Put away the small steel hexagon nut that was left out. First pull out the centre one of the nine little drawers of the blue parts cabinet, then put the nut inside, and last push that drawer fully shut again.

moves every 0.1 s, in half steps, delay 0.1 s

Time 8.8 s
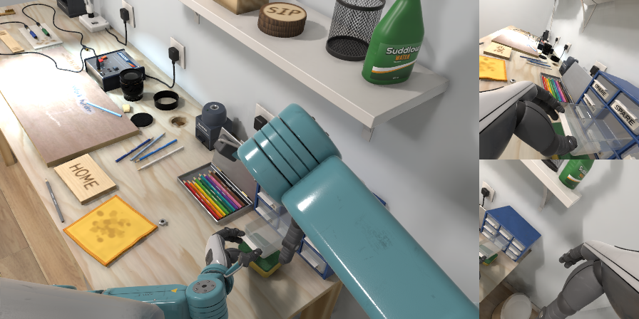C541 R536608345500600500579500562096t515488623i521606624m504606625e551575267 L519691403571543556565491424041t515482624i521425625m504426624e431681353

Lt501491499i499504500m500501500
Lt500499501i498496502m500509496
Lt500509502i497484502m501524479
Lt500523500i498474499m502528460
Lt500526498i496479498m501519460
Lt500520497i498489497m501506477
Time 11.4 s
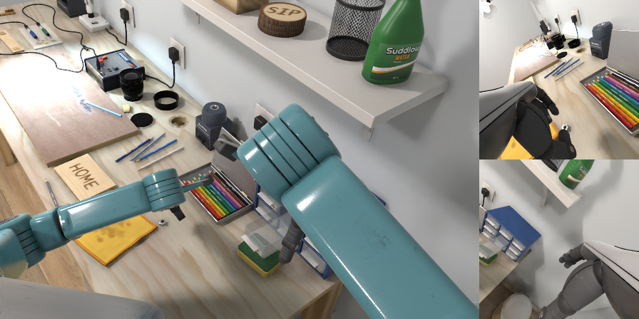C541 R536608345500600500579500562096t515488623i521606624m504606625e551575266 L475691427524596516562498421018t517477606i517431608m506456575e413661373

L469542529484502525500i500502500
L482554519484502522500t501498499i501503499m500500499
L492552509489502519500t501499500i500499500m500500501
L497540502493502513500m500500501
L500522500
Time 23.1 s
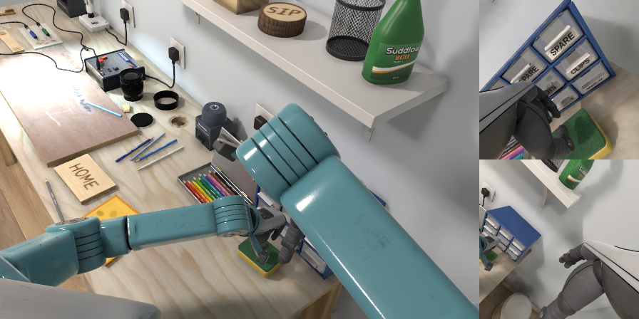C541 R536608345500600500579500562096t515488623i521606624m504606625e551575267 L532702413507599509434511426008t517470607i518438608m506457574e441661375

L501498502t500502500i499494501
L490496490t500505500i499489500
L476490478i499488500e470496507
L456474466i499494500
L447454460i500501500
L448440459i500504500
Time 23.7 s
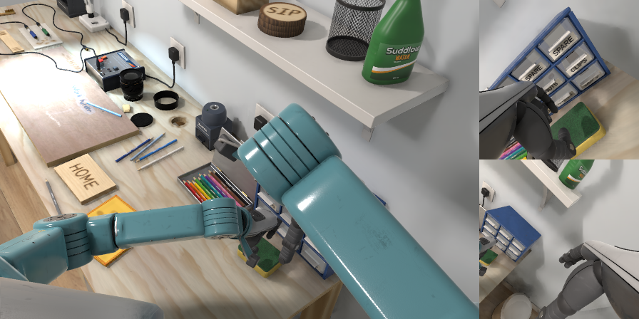C541 R536608345500600500579500562096t515488623i521606624m504606625e551575267 L525698408507599509434511426018t517475607i516427608m506456574e435661376

L456434463
L467442473
L478458481
L489478489
hold
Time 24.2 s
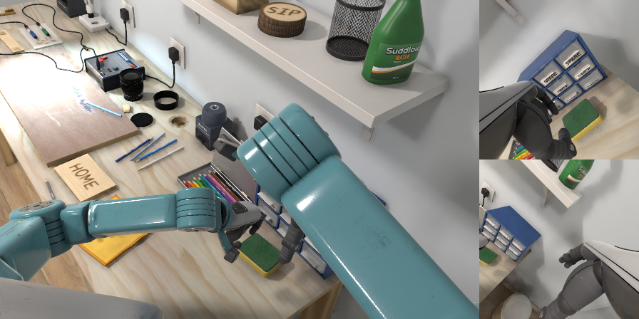C541 R536608345500600500579500562096t515488623i521606624m504606625e551575267 L516684401507599508433511426017t517475607i517430608m506456574e425657379

hold
hold
hold
hold
hold
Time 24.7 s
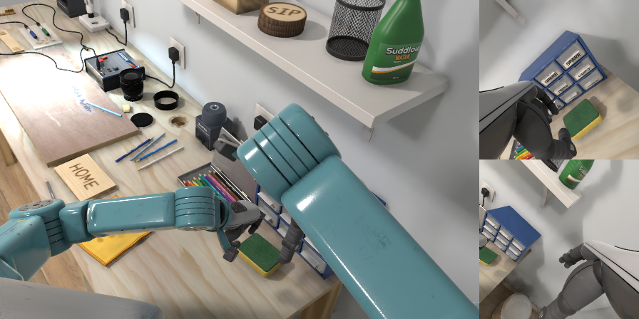C541 R536608345500600500579500562096t515488623i521606624m504606625e551575267 L516684401507599508433510426017t517475607i517430608m506456574e425656379

hold
hold
hold
hold
hold
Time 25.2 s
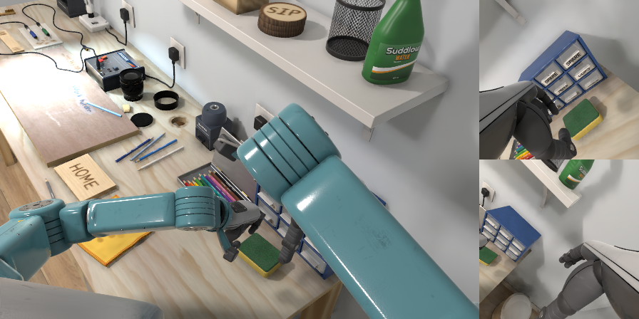C541 R536608345500600500579500562096t515488623i521606624m504606625e551575267 L516684401507599508433510426017t517475607i517430608m506456574e425656379

done
